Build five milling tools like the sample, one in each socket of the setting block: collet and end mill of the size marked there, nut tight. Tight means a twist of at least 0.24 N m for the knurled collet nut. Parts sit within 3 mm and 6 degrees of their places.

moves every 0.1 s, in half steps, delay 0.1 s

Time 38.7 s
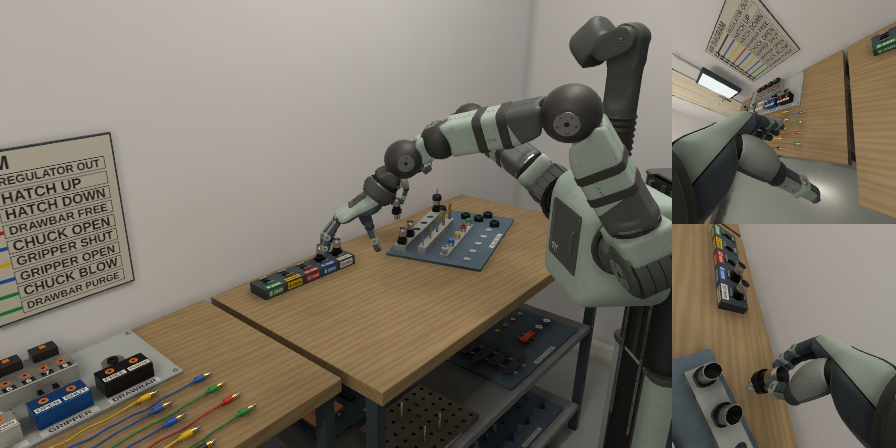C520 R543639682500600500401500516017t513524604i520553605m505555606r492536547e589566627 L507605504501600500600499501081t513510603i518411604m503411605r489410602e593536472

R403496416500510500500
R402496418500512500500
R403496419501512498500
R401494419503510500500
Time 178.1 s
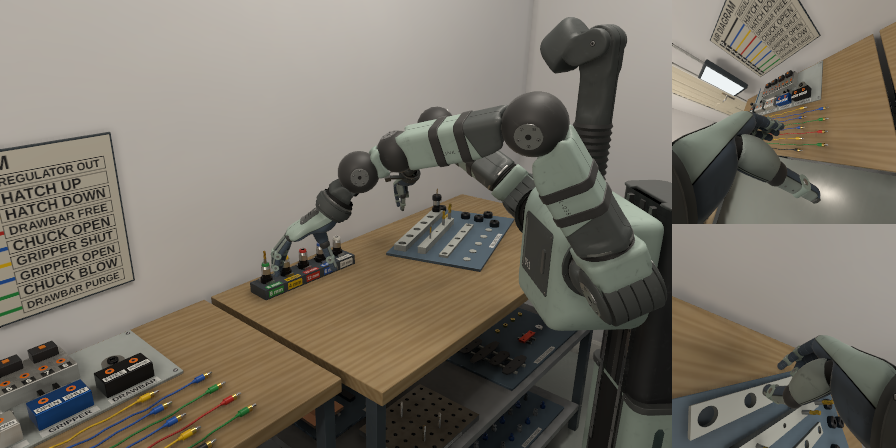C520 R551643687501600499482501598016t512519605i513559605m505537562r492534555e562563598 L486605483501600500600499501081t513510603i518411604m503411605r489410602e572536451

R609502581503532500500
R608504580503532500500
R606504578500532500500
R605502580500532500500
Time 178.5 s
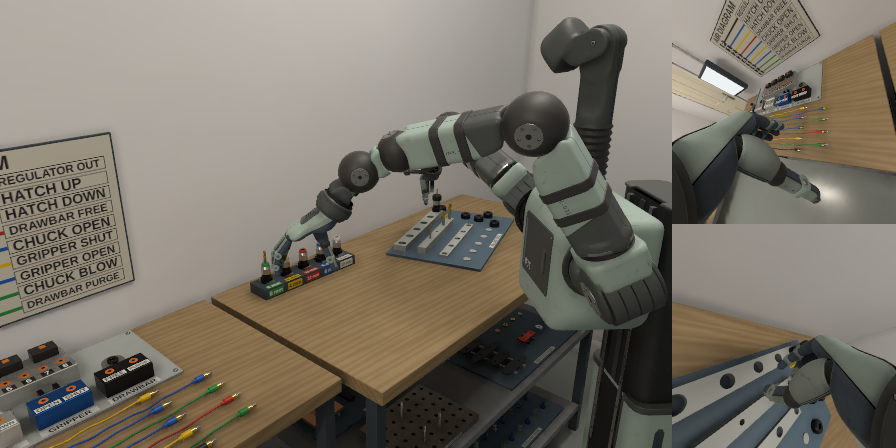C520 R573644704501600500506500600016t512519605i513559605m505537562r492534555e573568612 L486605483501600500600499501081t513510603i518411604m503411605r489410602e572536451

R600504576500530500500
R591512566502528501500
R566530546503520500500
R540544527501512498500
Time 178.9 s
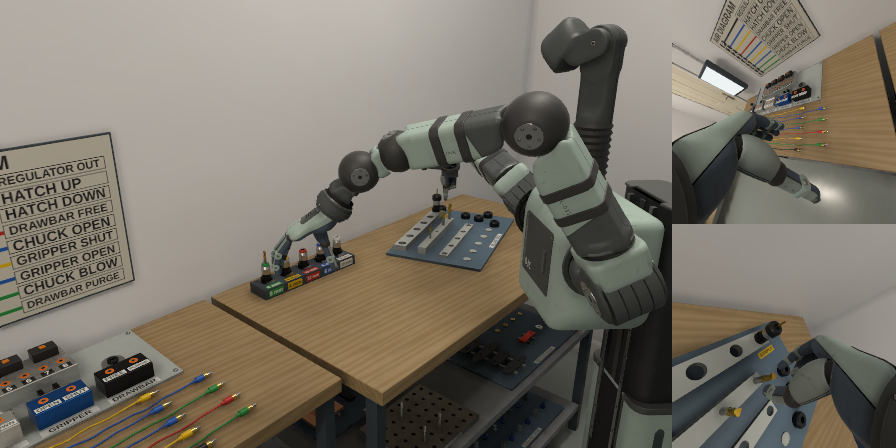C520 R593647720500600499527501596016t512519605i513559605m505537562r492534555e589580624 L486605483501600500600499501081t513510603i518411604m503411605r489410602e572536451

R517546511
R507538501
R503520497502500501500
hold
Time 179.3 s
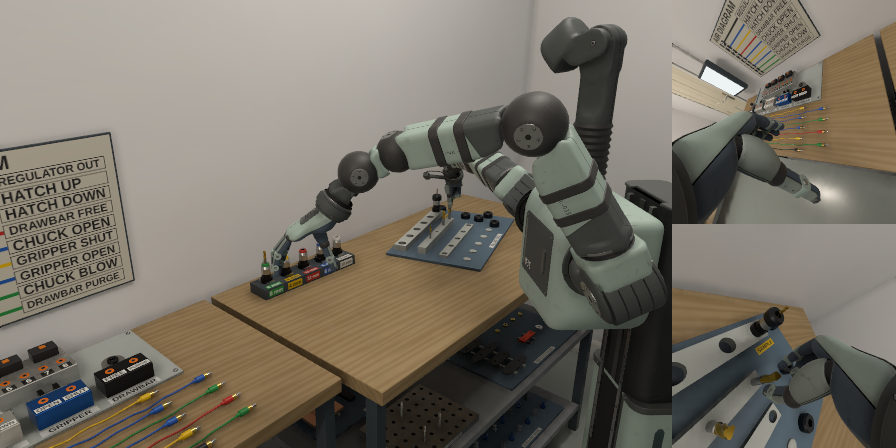C520 R596656722501600499530501595016t512519605i513559605m505537562r492534555e595591627 L485605483501600500600499501081t513510603i518411604m503411605r489410602e572536451

hold
hold
hold
hold
R499498494
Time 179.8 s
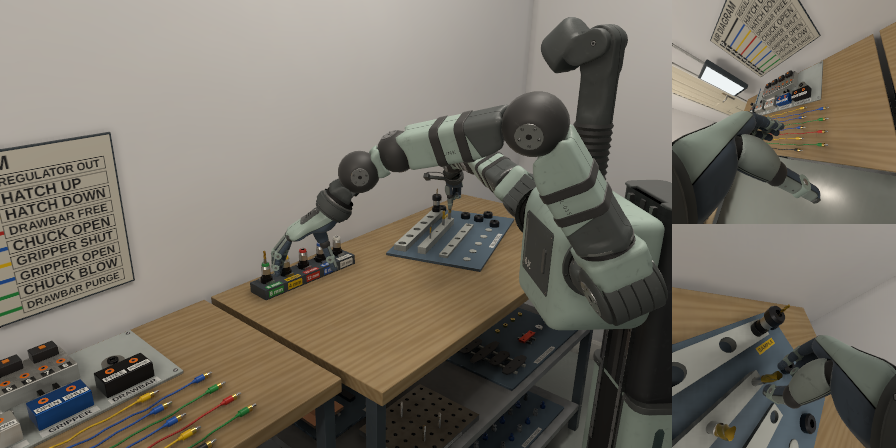C520 R596656723501600499530501595016t512519605i513559605m505537562r492534555e595592627 L486605483501600500600499501081t513510603i518411604m503411605r489410602e572536451

R499498494
hold
R501496496
hold
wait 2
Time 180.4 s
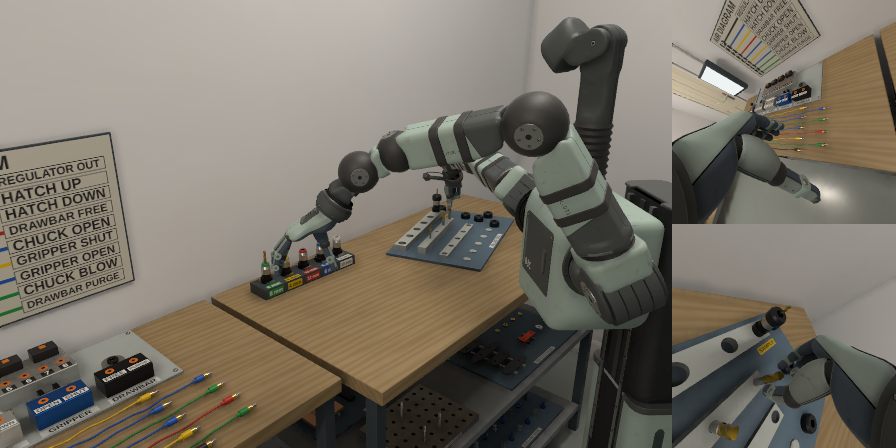C520 R596656722501600499530501595016t512519605i513559605m505537562r492534555e594591627 L486605483501600500600499501081t513510603i518411604m503411605r489410602e572536451

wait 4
R504498495
hold
hold
hold
R504506495
R504516495
R505514497
hold
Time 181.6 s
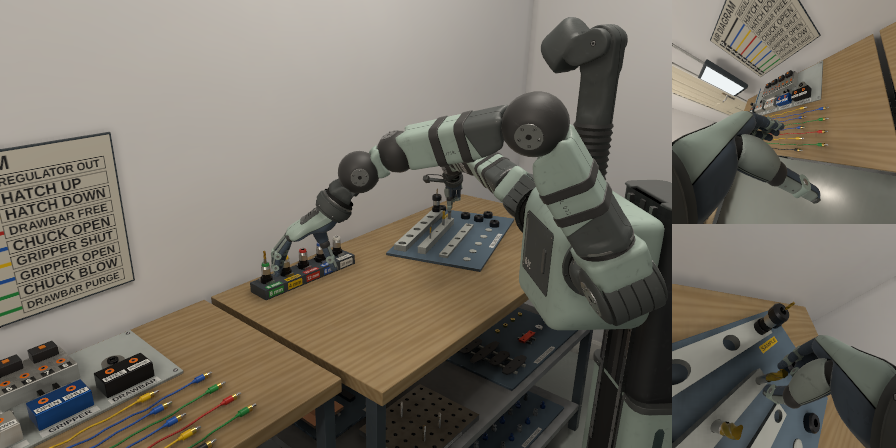C520 R596659722501600499530501595016t512519605i513559605m505537562r492534555e594592627 L486605483501600500600499501081t513510603i518411604m503411605r489410602e572536451

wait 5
R501496496
hold
hold
hold
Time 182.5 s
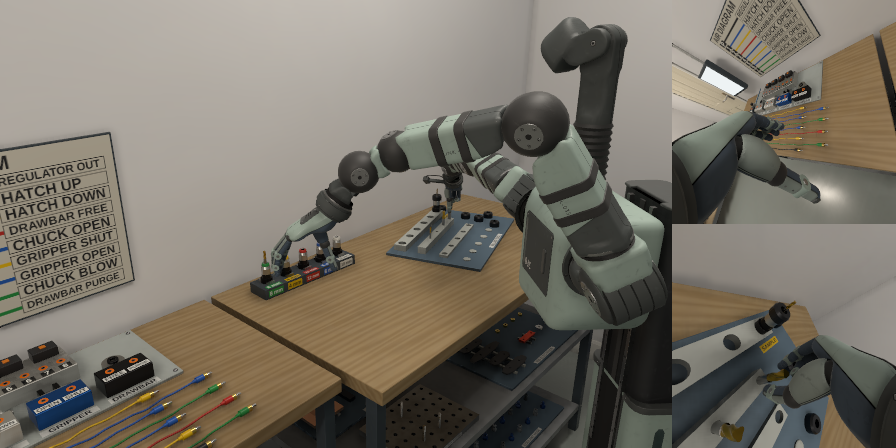C520 R596659722501600499530501595016t512519605i513559605m505537562r492534555e595593628 L486605483501600500600499501081t513510603i518411604m503411605r489410602e572536451

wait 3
Rt500505500i500496500
Rt500506500i500495500
Rt500506500i500495500
Rt500505500i500495500
Rt500505500i500495500
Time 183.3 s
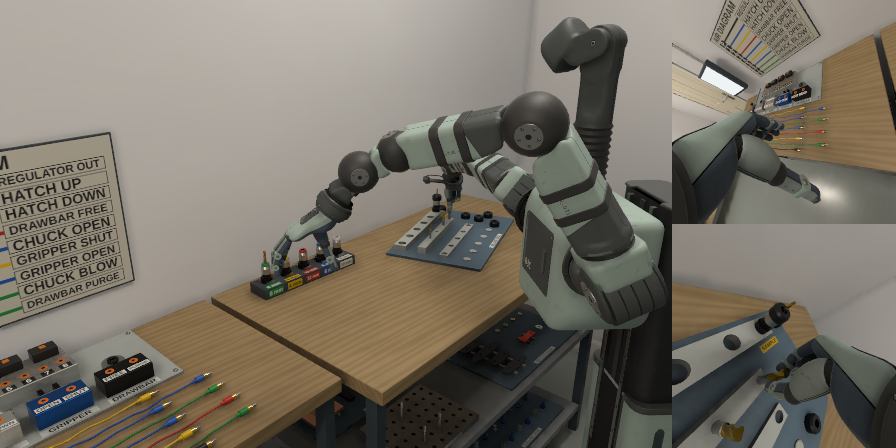C520 R596659722501600499530501595008t513525605i513554605m505537562r492534555e595593628 L486605483501600500600499501081t513510603i518411604m503411605r489410602e572536451

Rt500505500i500494500
Rt500505500i501494500
Rt500502499i500497499
Rt501506498i501494498m500500499r500500499
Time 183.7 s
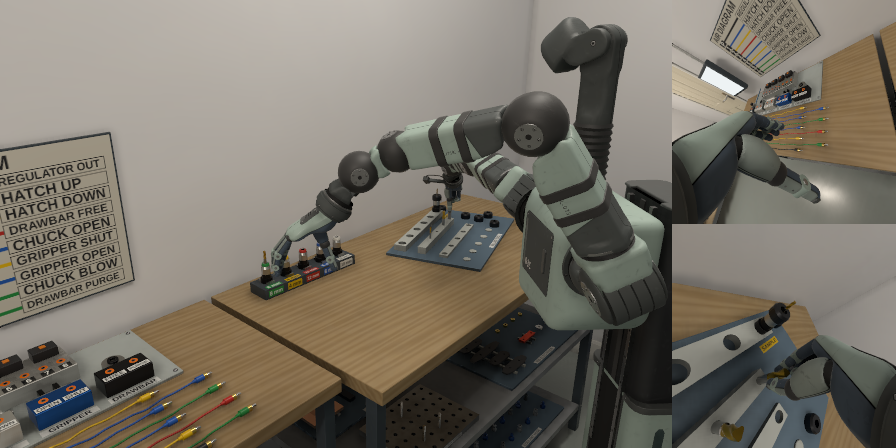C520 R596659722501600499530500595002t512528605i513550606m505537562r492534555e595593628 L486605483501600500600499501081t513510603i518411604m503411605r489410602e572536451

Rt501509496i502491496m500500497r500500497
R504492495t501509497
R504486495t501510497m500500497r500500498
R501480496m500500497r500500498
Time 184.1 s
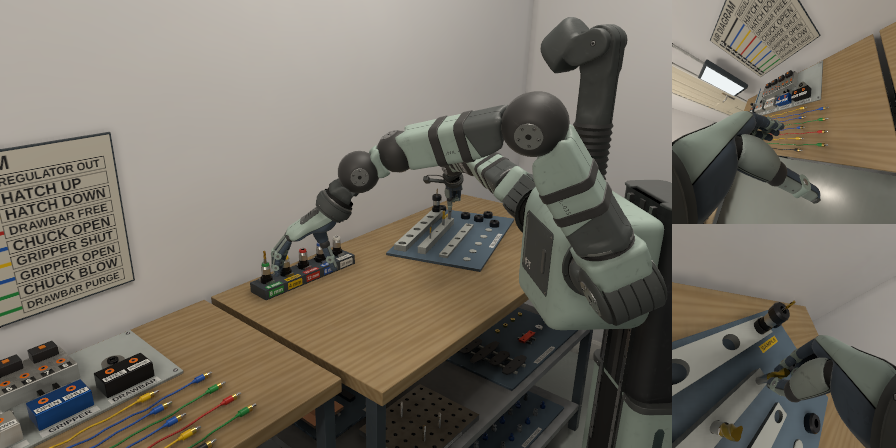C520 R596658722501600499530501595001t513529604i514549605m505537560r492534553e595593628 L486605483501600500600499501081t513510603i518411604m503411605r489410602e572536451

R501480496r500500498
R501484496
Ri501491497m500500498r500500498
hold
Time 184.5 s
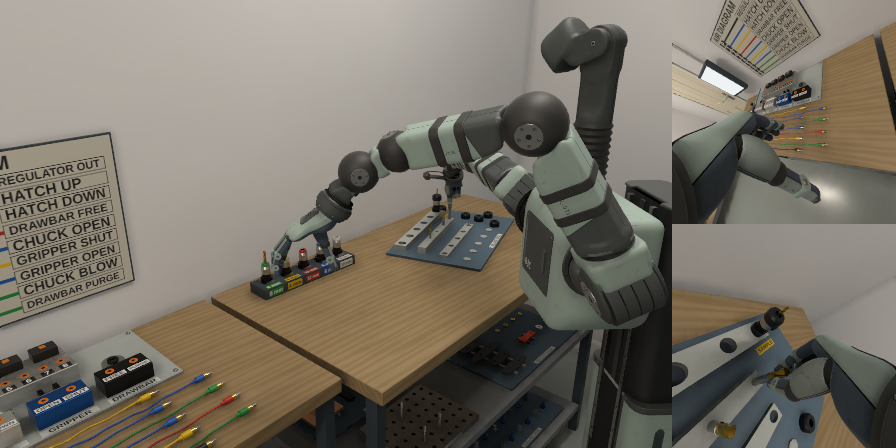C520 R596655722501600499530500595001t513530604i514549605m505537557r492534551e594591627 L486605483501600500600499501081t513510603i518411604m503411605r489410602e572536451

Rm500500498r500500498
hold
Rm500500498r500501498
hold
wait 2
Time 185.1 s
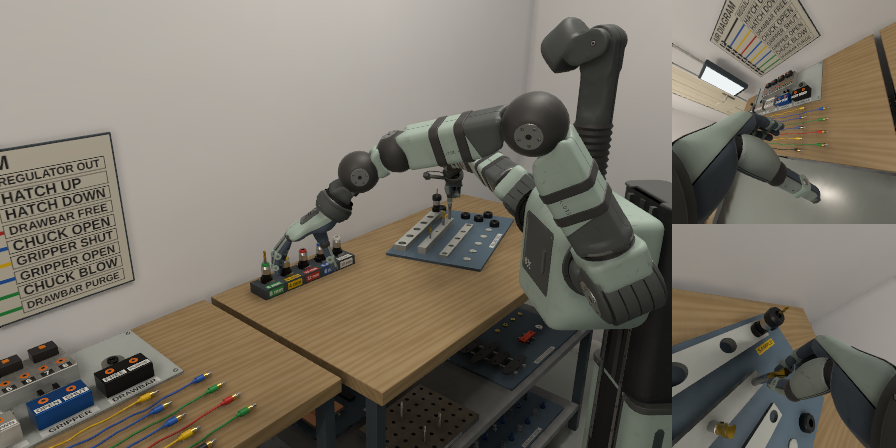C520 R596655722501600499530501595001t513530604i514549605m506537554r492535547e594590627 L486605483501600500600499501081t513510603i518411604m503411605r489410602e572536451

R501476496m500501499r499501500
R499456494
R487442484500494500500
R470444470500488500500
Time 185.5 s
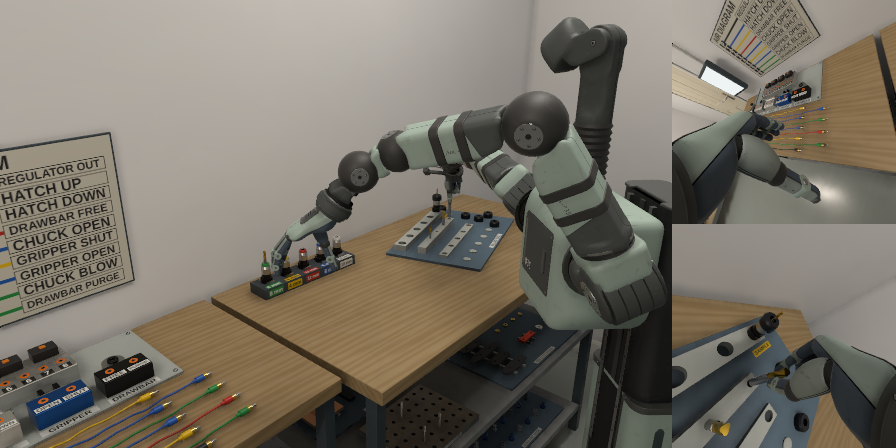C520 R596650722501600499530501595001t513530604i514549605m506538553r491536547e594588627 L486605483501600500600499501081t513510603i518411604m503411605r489410602e572536451

R442458448500480500500
R417474430500472500500e419442450
R401484419500466500500e416450442
R396488416500464500500
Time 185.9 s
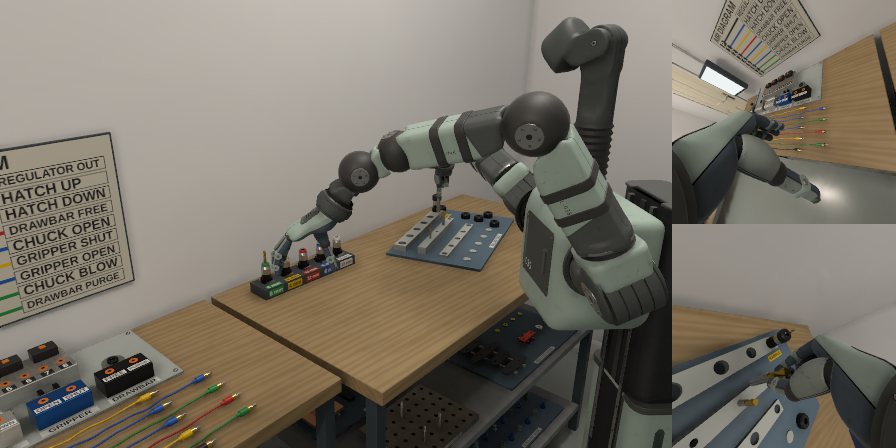C520 R582643711501600500513500599002t513530604i514549605m506538553r491536547e583574619 L486605483501600500600499501081t513510603i518411604m503411605r489410602e572536451

R394490414500464500500
R397488414500464500500
R394488414499462502500
R394488414499462502500
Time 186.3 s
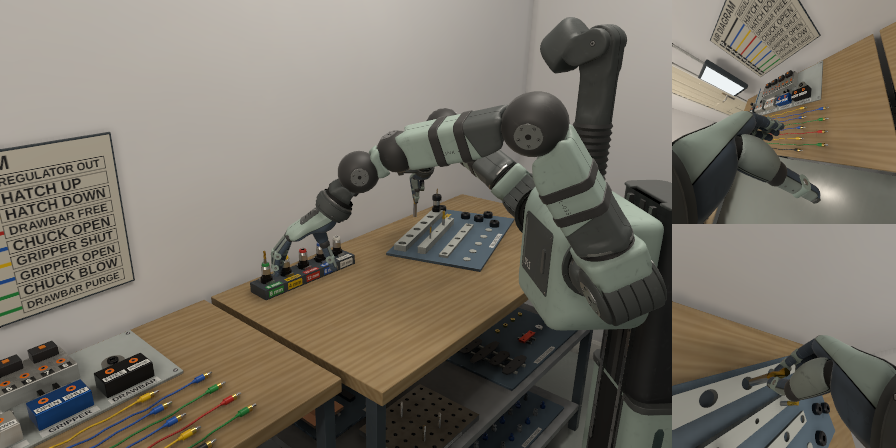C520 R559641694501600500487500599002t513530604i514549605m506538553r491536547e568565606 L486605483501600500600499501081t513510603i518411604m503411605r489410602e572536451

R396488416500464500500
R394488414500464500500
R393488416500462500500e463494444
R397488417499464502500e468498448
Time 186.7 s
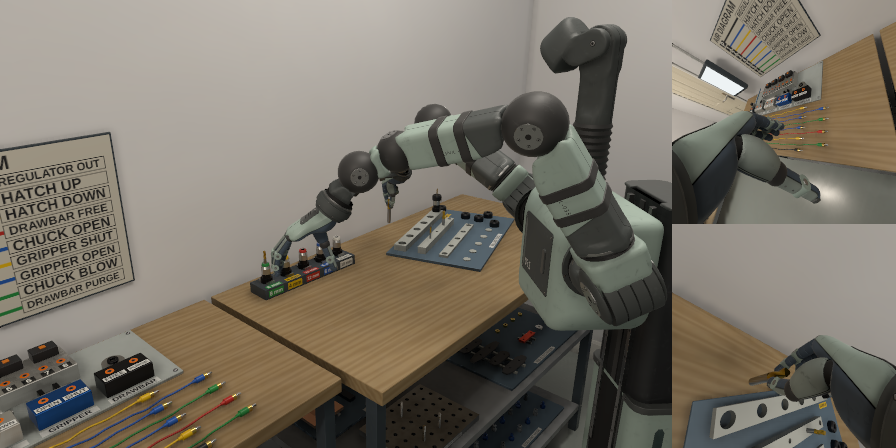C520 R536639676501600501461500592002t513530604i514549605m506538553r491536547e559561593 L486605483501600500600499501081t513510603i518411604m503411605r489410602e572536451

R396486416499464502500
R394488414500464500500
R393488416500462500500
R396488416500462500500
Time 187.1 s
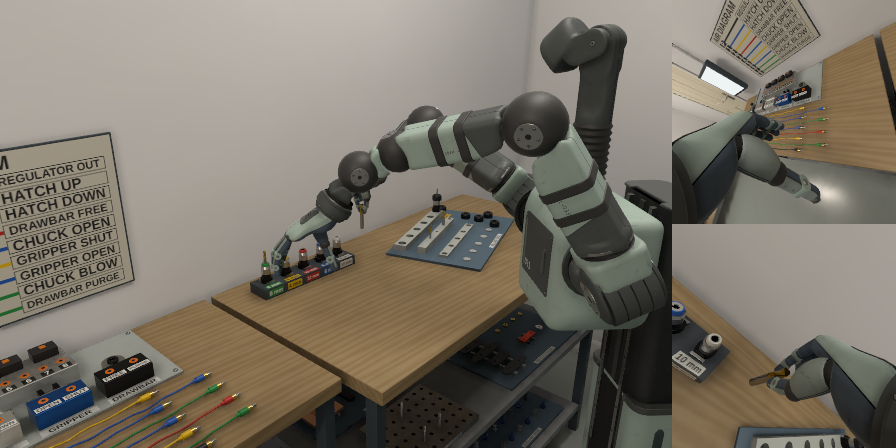C520 R514638659501600501438500579002t513530604i514549605m506538553r491536547e553560582 L486605483501600500600499501081t513510603i518411604m503411605r489410602e572536451

R395486417499464502500
R395486417499464502500
R396488418500464500500
R397488417500464500500
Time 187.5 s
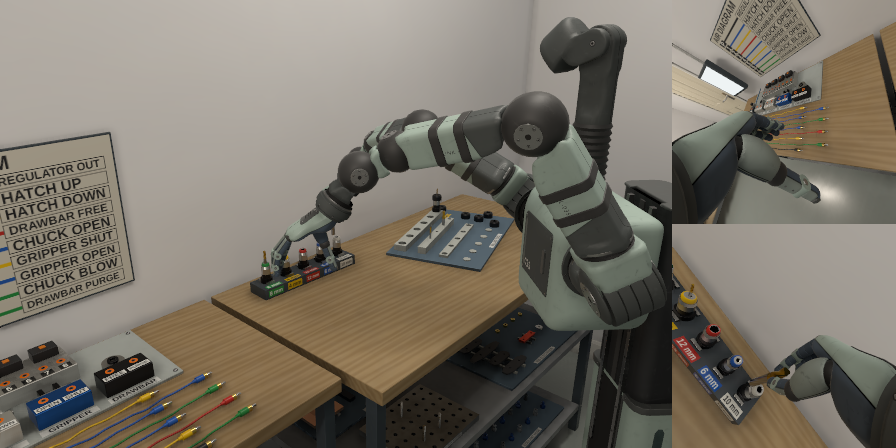C520 R491635641501600500419500559002t513530604i514549605m506538553r491536547e550561576 L486605483501600500600499501081t513510603i518411604m503411605r489410602e572536451

R414492428499470502500
R431498442500476503500
R459510464502484501500
R483518483500492500500
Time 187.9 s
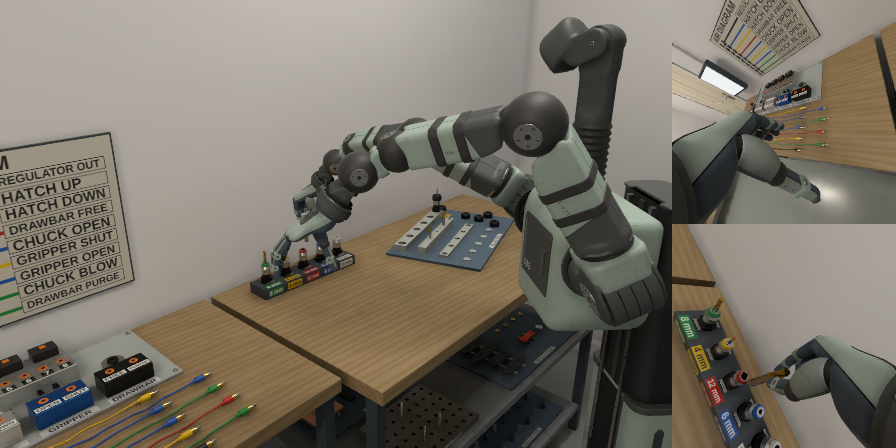C520 R473636627501600501409500541001t513530604i514549605m506538553r491536547e546566574 L486605483501600500600499501081t513510603i518411604m503411605r489410602e572536451

R498514496
hold
hold
hold
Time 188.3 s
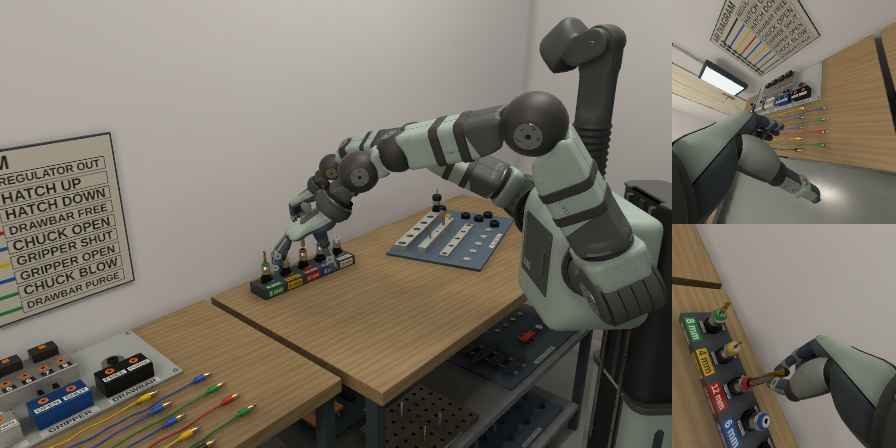C520 R472638627501600500408501540001t513530604i514549605m506538553r491536547e546568575 L486605483501600500600499501081t513510603i518411604m503411605r489410602e572536451

R503496497
hold
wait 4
R503502497
R502506494
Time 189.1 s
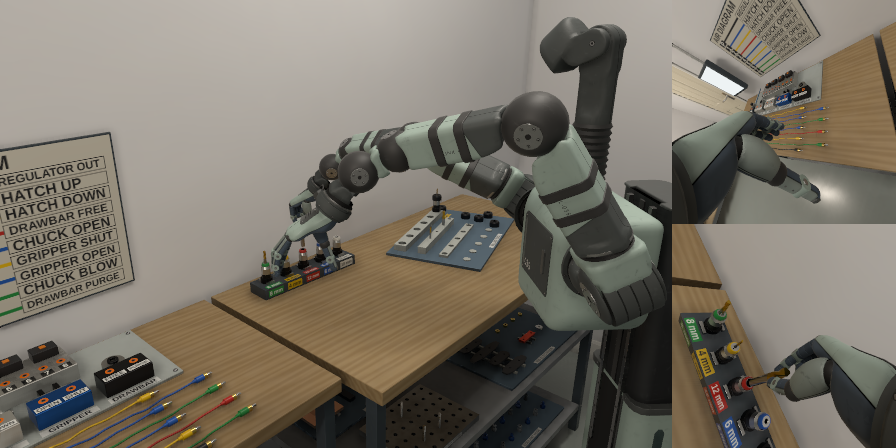C520 R472638627501600500408501540001t513530604i514549605m506538553r491536547e546568575 L486605483501600500600499501081t513510603i518411604m503411605r489410602e572536451

R502506494
Rt502509497
hold
hold
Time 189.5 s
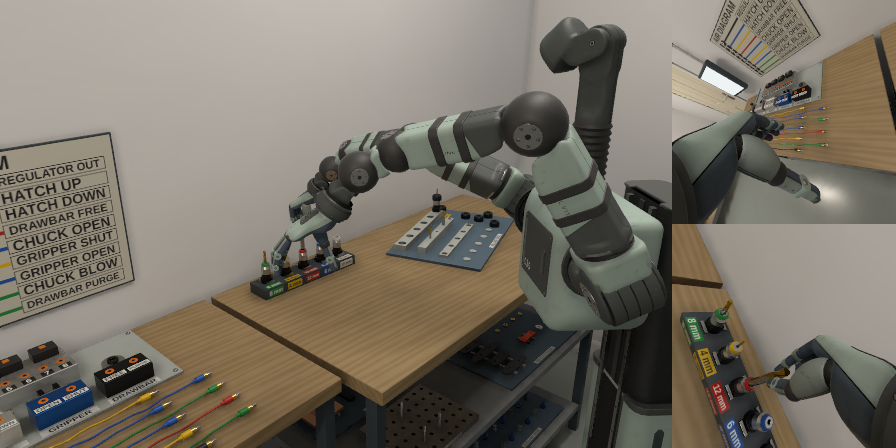C520 R472639627501600500408501540002t513530604i514549605m506538553r491536547e545568575 L486605483501600500600499501081t513510603i518411604m503411605r489410602e572536451

hold
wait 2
R503498500
hold
R503500500
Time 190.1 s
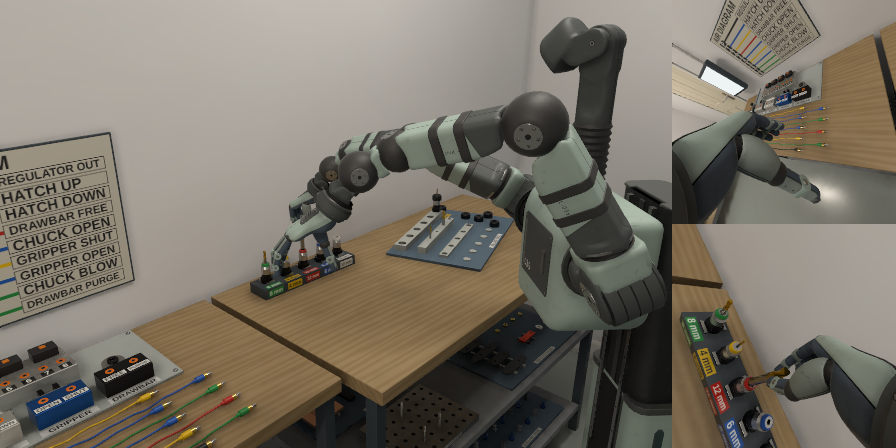C520 R472639627501600501408501540001t514530604i514549605m506538553r491536547e545568575 L486605483501600500600499501081t513510603i518411604m503411605r489410602e572536451

R503500500
R503502500
hold
R501500498
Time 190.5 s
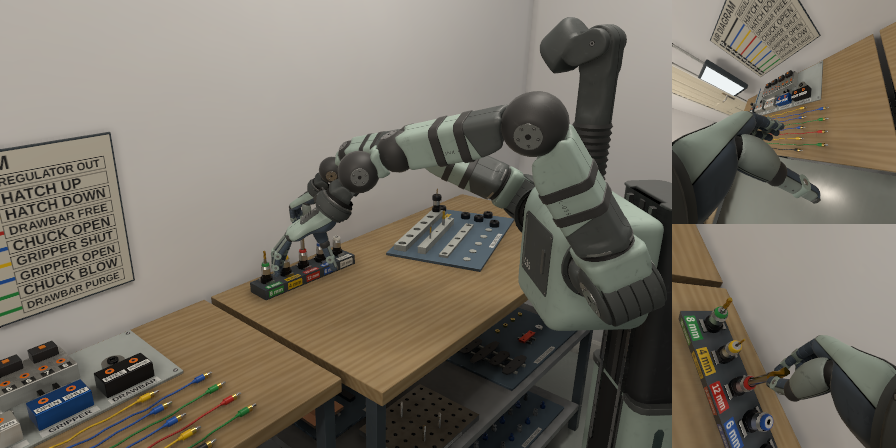C520 R472640627501600500408501540001t514530604i514549605m506538553r491536547e545569575 L486605483501600500600499501081t513510603i518411604m503411605r489410602e572536451

R503500497
hold
hold
hold
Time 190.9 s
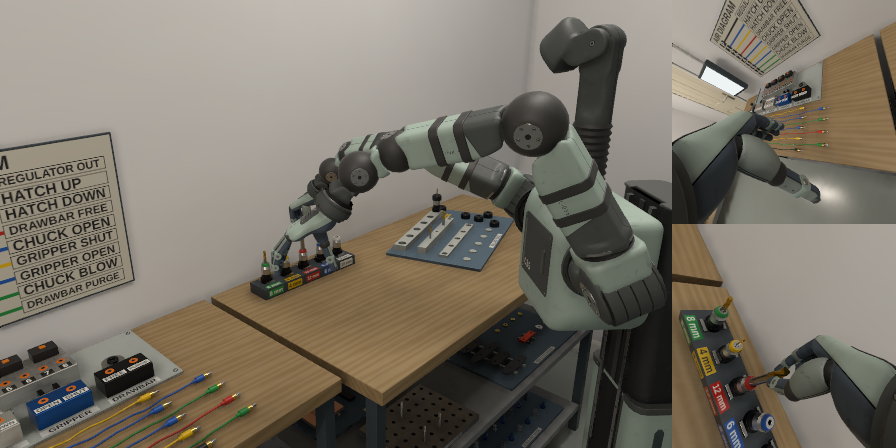C520 R472640627501600500408501540001t514530604i514549605m506538553r491536547e545569575 L486605483501600500600499501081t513510603i518411604m503411605r489410602e572536451

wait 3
R504502498
R504510498e493516497
R505518497
R504522495
R504524495t500509497
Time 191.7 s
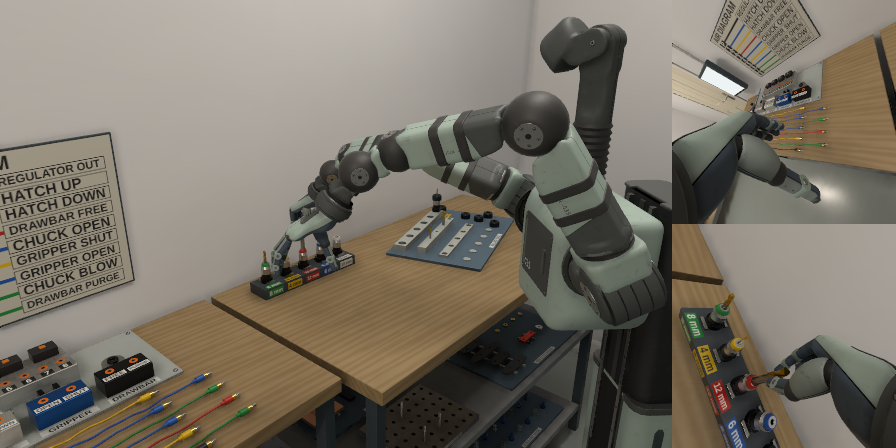C520 R472643627501600501408501540001t514530604i514549605m506538553r491536547e544571574 L486605483501600500600499501081t513510603i518411604m503411605r489410602e572536451

R503522497
R504512498
hold
hold
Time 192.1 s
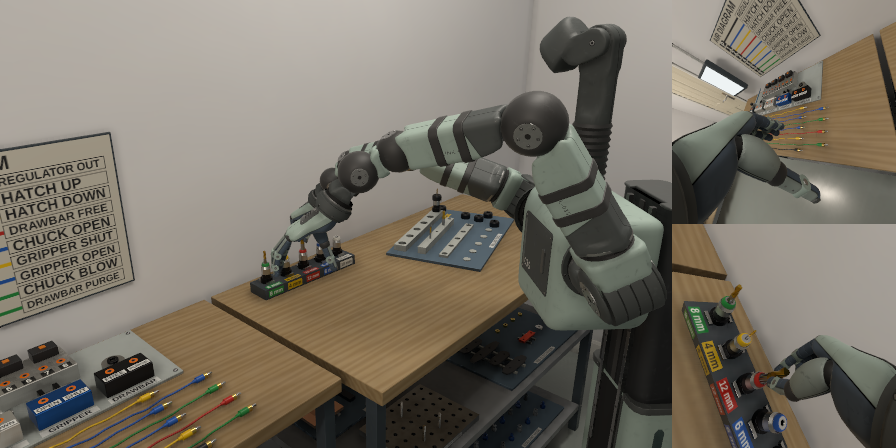C520 R472647627501600500408501540001t513530604i514549605m506538553r491536547e543573575 L486605483501600500600499501081t513510603i518411604m503411605r489410602e572536451

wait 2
Rt500506498i501493498
Rt500502499i500498499
R503498497t500499500i500501500
hold
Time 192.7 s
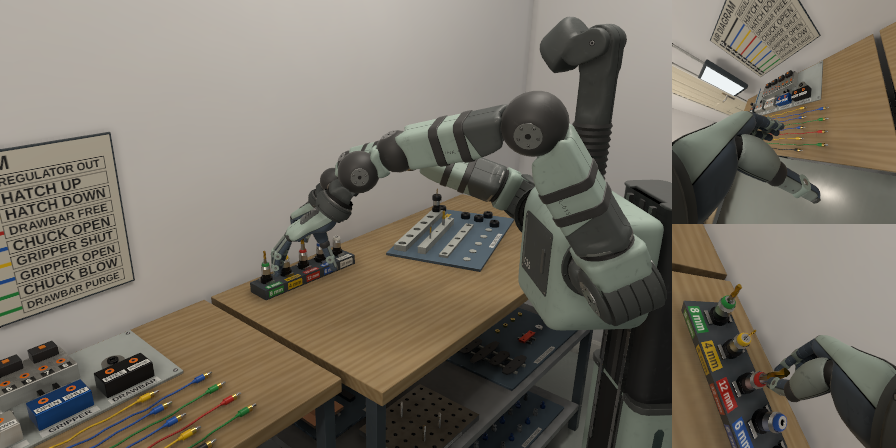C520 R472647627501600500408501540003t513529604i513550605m506538553r491536547e543573574 L486605483501600500600499501081t513510603i518411604m503411605r489410602e572536451

Ri500501500
Rt500499500i500501500
Rt500497500i500503500
Rt500493500i500506500m500499502r500499502
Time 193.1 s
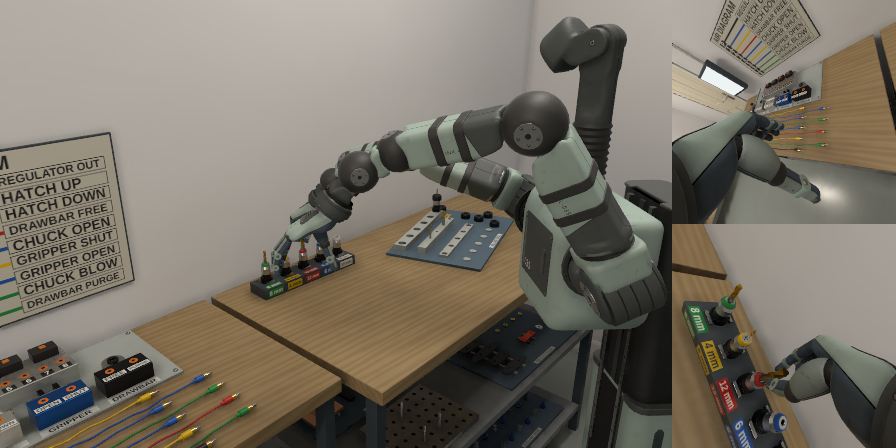C520 R472647627501600500408501540006t513527604i513552605m506538553r491536547e543573574 L486605483501600500600499501081t513510603i518411604m503411605r489410602e572536451

Rt500493500i499507500m500499503r500499504
Rm500498506r501499504
Rt500497500m500499506r501499505
Rm500500505r500499504
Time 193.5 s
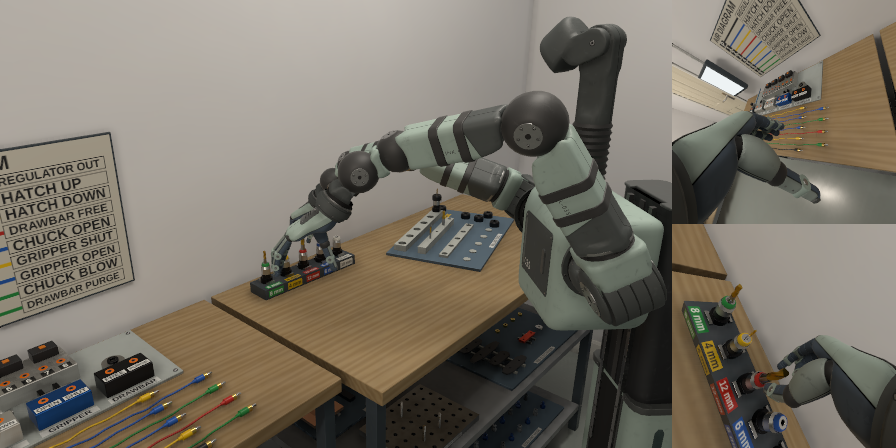C520 R472647627501600500408501540014t513521604i513559605m506536557r492534551e543573574 L486605483501600500600499501081t513510603i518411604m503411605r489410602e572536451

Rm500500502r500500503
Rm500500502
Rr500500501
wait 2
R501474498
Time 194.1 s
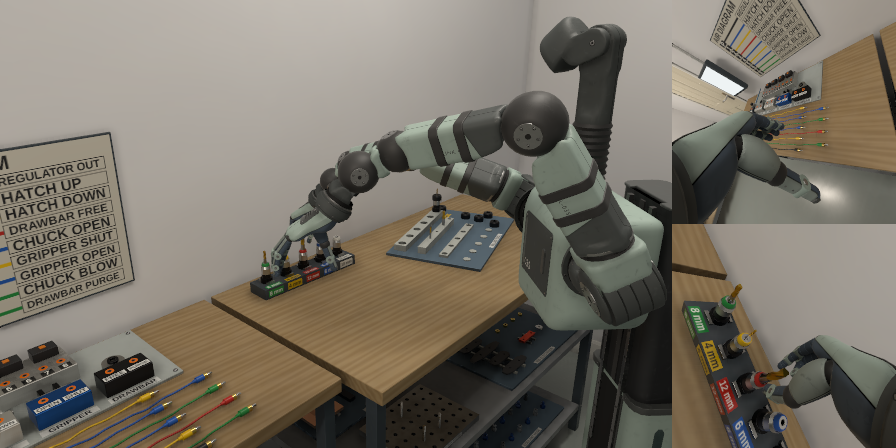C520 R472647627501600500408501540015t513520604i513559605m506536562r492534555e543573574 L486605483501600500600499501081t513510603i518411604m503411605r489410602e572536451

R501452498
R504444498
R504452495
R503470497
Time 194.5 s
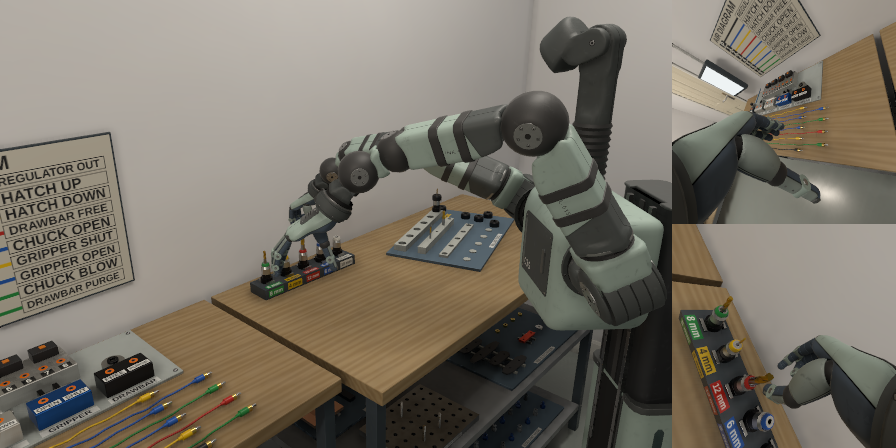C520 R473639627501600501408501540015t513520604i513559605m506536562r492534555e545569574 L486605483501600500600499501081t513510603i518411604m503411605r489410602e572536451

hold
hold
hold
hold
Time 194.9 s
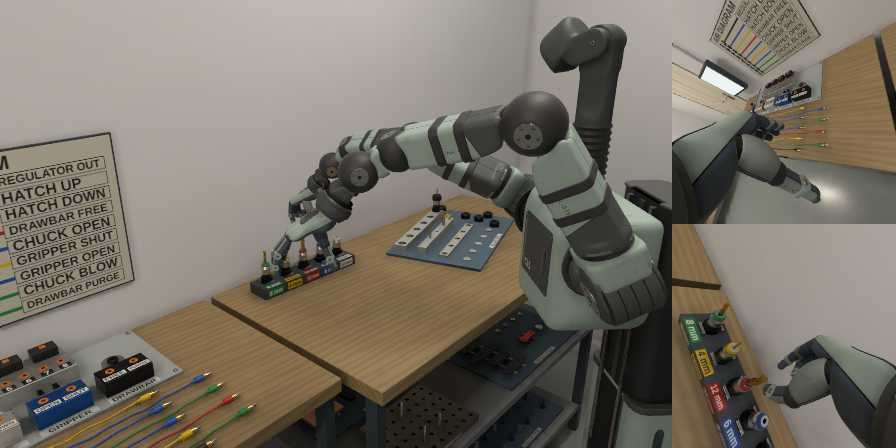C520 R472637627501600500408501540015t513520604i513559605m506536562r492534555e545568575 L485605483501600500600499501081t513510603i518411604m503411605r489410602e572536451

hold
B500500496
B500500484
B500501466
B500501450
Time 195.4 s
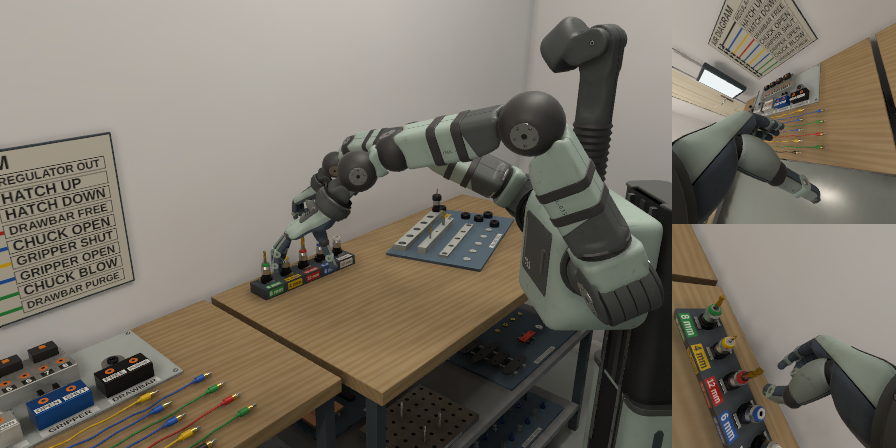C520 R476637631501600501410501543015t513520604i513559605m506536562r492534555e547568576 L485605487501600500600499498081t513510603i518411604m503411605r489410602e571536452

B500501439
B501501433
R504498498 B501501433
B500501438
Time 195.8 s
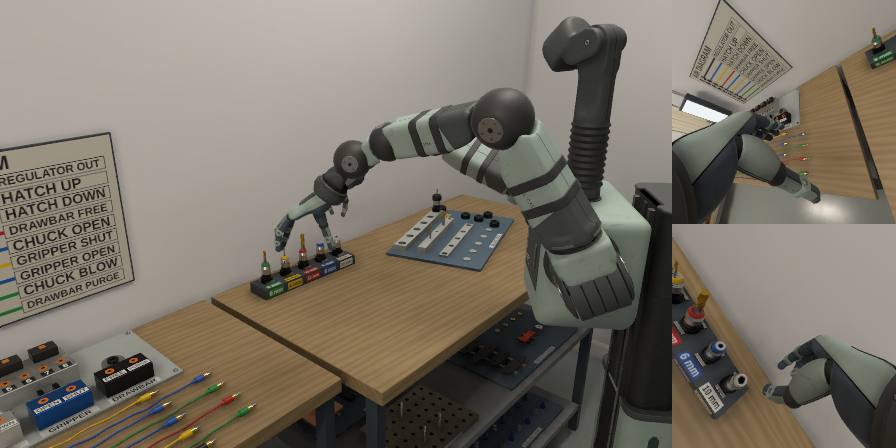C520 R505637659501600500420501560015t513520604i513559605m506536562r492534555e564568591 L485605516501600500597499477081t513510603i518411604m503411605r489410602e562536465

B500501450
B500501464
B500500482
hold
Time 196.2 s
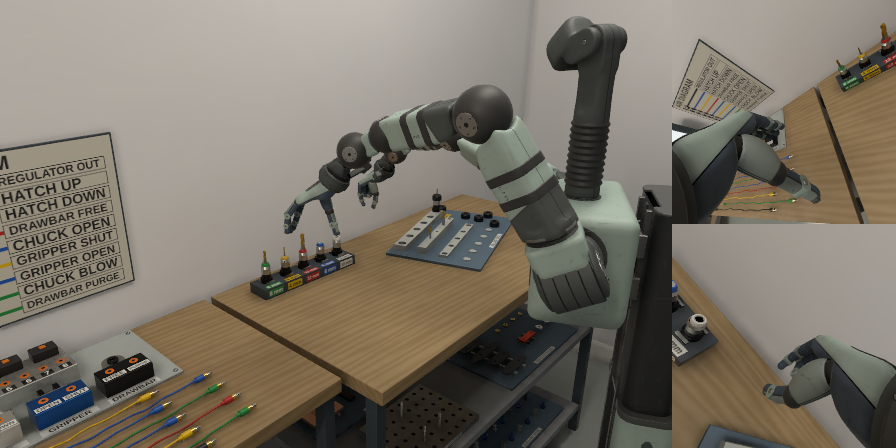C520 R523637671501600500427501568015t513520604i513559605m506536562r492534555e573568597 L487605531501600499594499467081t513510603i518411604m503411605r489410602e558536471

hold
hold
hold
hold
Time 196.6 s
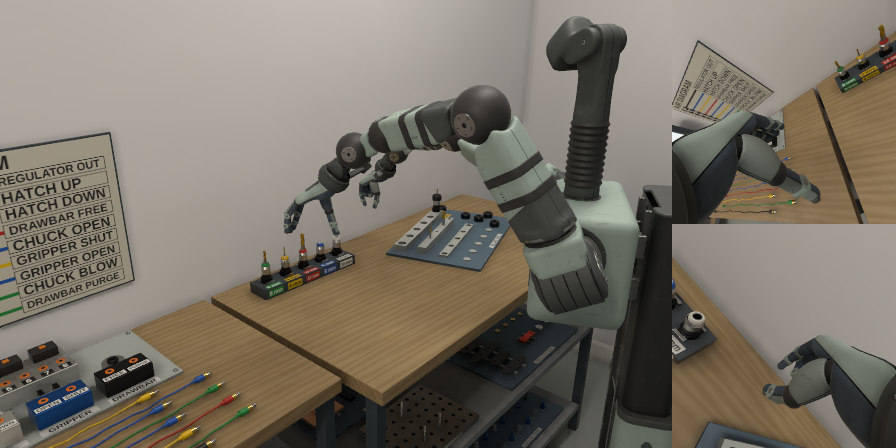C520 R523637671501600500427501569015t513520604i513559605m506536562r492534555e574568597 L487605531501600500594499467081t513510603i518411604m503411605r489410602e558536472

R522502499500492500500t500502500i500497500
R542508500500484500500t500503499i500496499
R572516506500474500500t500508498i501492498m500500498r500500498
R592520509499464502500t500501500i500499500m500500501r500500501
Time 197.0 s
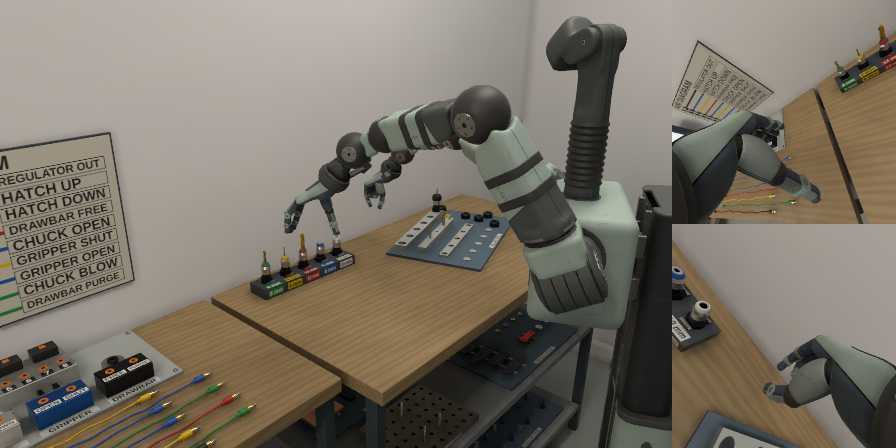C520 R531639672501600500420501560010t513523603i513555605m506536561r492534555e577567600 L487605531501600500594499467081t513510603i518411604m503411605r489410602e558536472

R610526512499456502500t500501500i500498500m500500501r500500501
R617528512500454500500t500504500i500495499m500501498r500500498
R619528510500452500500t500498500i500501500m500501500r500501500
R615526511500454500500t500498501r500500501
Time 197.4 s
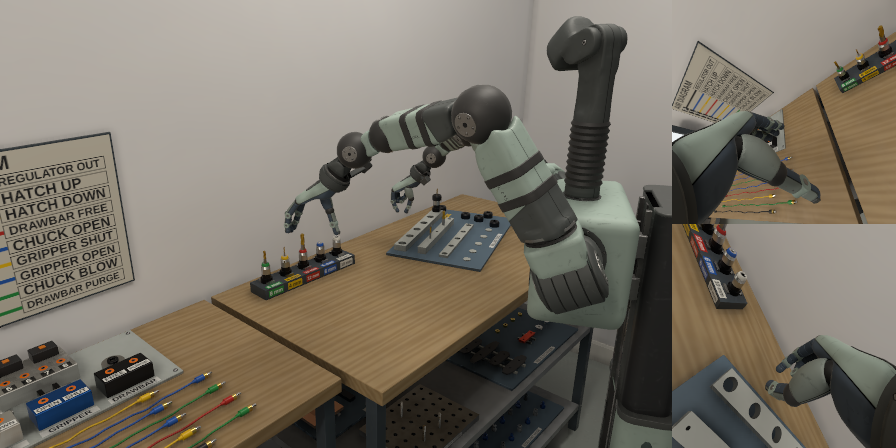C520 R551644675501600501407500536006t513526603i513552604m506537560r492534554e585567609 L487605531501600500594499467081t513510603i518411604m503411605r489410602e558536472

R603526509500460500500e584528564
R581524505500468500500e579522551
R549522500499478502500e553522531
R522520499500490500500e523522519
